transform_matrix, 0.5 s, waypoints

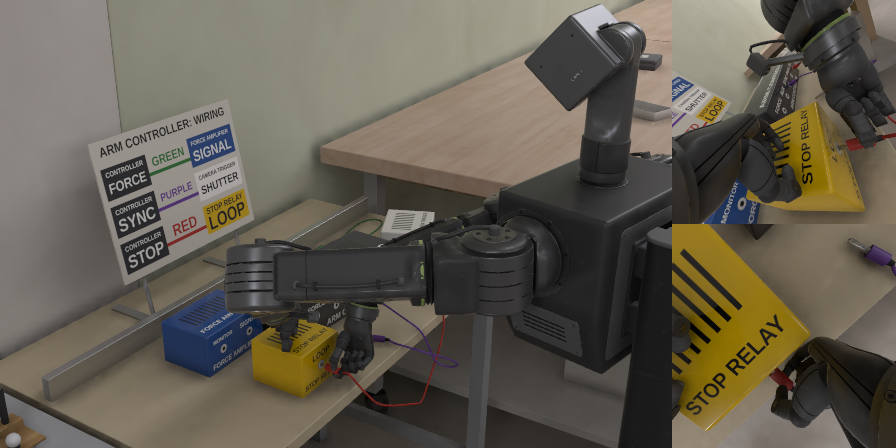R 483 108 858, -20 84 -50, 15 -48 -87, 4, tips 13 27 90, 16 49 92, 5 38 53, -8 36 47, -18 35 43. L 564 139 908, 9 -11 -99, -60 79 -14, 14, tips 14 -20 88, 14 -58 91, 5 -37 62, -8 -34 56, -18 -33 50. Base. Camera -512 1034 1736, 67 -63 -39, -69 -72 -1
right matrix: 0.969 0.148 -0.199 0.483 0.246 -0.477 0.844 0.108 0.030 -0.866 -0.499 0.858; gripper: 0.004; thumb: 0.013 0.027 0.090; index: 0.016 0.049 0.092; middle: 0.005 0.038 0.053; ring: -0.008 0.036 0.047; little: -0.018 0.035 0.043
left matrix: -0.796 -0.599 0.085 0.564 -0.605 0.789 -0.108 0.139 -0.002 -0.138 -0.990 0.908; gripper: 0.014; thumb: 0.014 -0.020 0.088; index: 0.014 -0.058 0.091; middle: 0.005 -0.037 0.062; ring: -0.008 -0.034 0.056; little: -0.018 -0.033 0.050
base: 0.000 0.000 0.000

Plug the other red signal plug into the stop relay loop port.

right matrix: 0.969 0.143 -0.203 0.485 0.247 -0.480 0.842 0.109 0.023 -0.866 -0.500 0.856; gripper: 0.009; thumb: 0.014 0.023 0.090; index: 0.015 0.053 0.091; middle: 0.005 0.038 0.055; ring: -0.008 0.035 0.047; little: -0.018 0.035 0.044
left matrix: -0.797 -0.598 0.085 0.565 -0.604 0.789 -0.116 0.140 0.002 -0.144 -0.990 0.900; gripper: 0.016; thumb: 0.013 -0.019 0.090; index: 0.014 -0.058 0.092
